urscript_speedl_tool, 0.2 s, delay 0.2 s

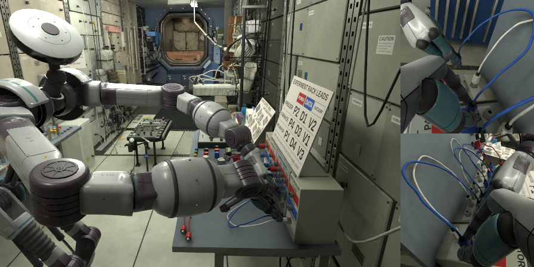R 247 539 775, 65 76 -3, 4 0 100, 5, tips 23 41 153, 24 75 155, 8 56 78. L 280 539 919, 70 71 -6, 9 0 100, 3, tips 25 -42 153, 26 -75 156, 9 -56 79. Base. Camera 653, 0 32 95, 100 1 0

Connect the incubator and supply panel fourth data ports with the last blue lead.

speedl(in_tool([0.000, 0.000, 0.000, 0.00, 0.00, 0.00]), a=5) # right
rq_move(254) # right
set_thumb([0.000, 0.000, 0.000]) # right
set_index([0.000, 0.000, 0.000]) # right
set_middle([0.000, 0.000, 0.000]) # right
speedl(in_tool([-0.010, 0.009, 0.020, 0.00, 0.00, 0.00]), a=5) # left
rq_move(255) # left
set_thumb([0.000, 0.000, 0.000]) # left
set_index([0.003, 0.005, -0.002]) # left
set_middle([0.000, 0.000, 0.000]) # left
set_base([0.000, 0.000, 0.00])
